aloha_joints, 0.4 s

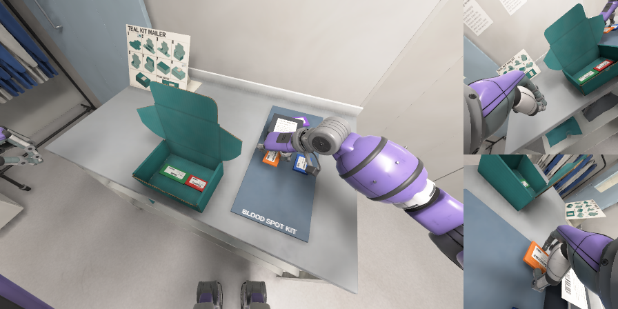R joints 46 47 -43 112 52 -58 -23, 468 -144 884, 23 -12 -97, 45 89 0, 29, tips 16 17 111, 16 78 113, 6 45 63, -10 43 55. L joints -3 50 52 108 88 -83 -36, 349 467 1034, 16 -8 -98, -88 44 -18, 0, tips 14 -46 123, 21 -51 124, 5 -47 123, -10 -43 56. Torso joints 482. Base. Head 0 54. Camera 132 0 1362, 58 0 -81, 0 -100 0
[-0.050, 0.878, 0.914, 1.891, 1.540, -1.446, -0.634, 0.00, 0.014, -0.046, 0.123, 0.021, -0.051, 0.124, 0.005, -0.047, 0.123, -0.010, -0.043, 0.056, 0.810, 0.820, -0.745, 1.948, 0.904, -1.006, -0.402, 0.30, 0.016, 0.017, 0.111, 0.016, 0.078, 0.113, 0.006, 0.045, 0.063, -0.010, 0.043, 0.055, 0.482, 0.000, 0.000, 0.000, 0.001, 0.951]

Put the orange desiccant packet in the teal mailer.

[-0.051, 0.876, 0.916, 1.892, 1.540, -1.447, -0.635, 0.00, 0.021, -0.082, 0.100, 0.019, -0.035, 0.116, 0.004, -0.032, 0.113, -0.010, -0.042, 0.056, 0.806, 0.848, -0.731, 2.013, 0.947, -1.046, -0.367, 0.15, 0.016, 0.023, 0.110, 0.016, 0.072, 0.111, 0.006, 0.044, 0.063, -0.010, 0.042, 0.056, 0.482, 0.000, 0.000, 0.000, 0.003, 0.950]
